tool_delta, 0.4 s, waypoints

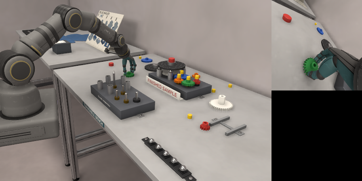R -38 433 1264, 0 100 0, 60 0 80, 40, tips 13 13 105, 18 66 106, 4 66 106. Base. Camera 457, 0 40 92, 100 0 0

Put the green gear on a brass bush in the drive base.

R500500501500500500487t500507500i500494500m500494500
